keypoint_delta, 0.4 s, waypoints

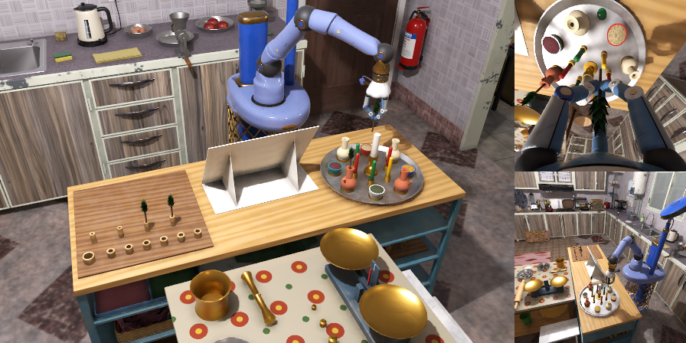R 463 948 1663, 0 100 -6, 100 0 7, 1, tips 0 -9 147, 7 4 146, -8 3 147. Base. Camera 1176, 0 59 81, 100 0 0

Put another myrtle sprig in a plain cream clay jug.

R585521516509501496500500496t500509496i490495495m511493493 B500500500
